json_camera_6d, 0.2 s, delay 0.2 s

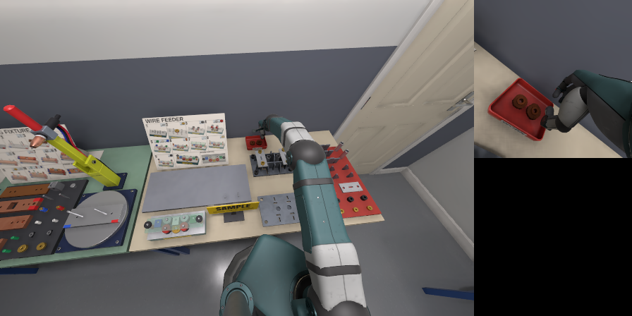R 149 -145 987, 0 57 82, -6 -82 57, 13, tips 17 27 106, 18 67 108, 6 44 74. Base. Head 34 55. Camera 807, 0 -58 -82
{"arm": {"position": [0.149, -0.145, 0.987], "rotation": [-0.998, 0.055, -0.035, -0.065, -0.817, 0.573], "gripper": 0.013, "thumb": [0.017, 0.027, 0.106], "index": [0.018, 0.067, 0.108], "middle": [0.006, 0.044, 0.074]}, "base": [0.000, 0.000, 0.000], "head": [0.599, 0.957]}

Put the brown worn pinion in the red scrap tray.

{"arm": {"position": [0.153, -0.151, 0.918], "rotation": [-0.998, 0.055, -0.036, -0.065, -0.816, 0.574], "gripper": 0.053, "thumb": [0.017, 0.001, 0.125], "index": [0.016, 0.095, 0.125], "middle": [0.006, 0.044, 0.075]}, "base": [0.000, 0.000, 0.000], "head": [0.596, 0.957]}
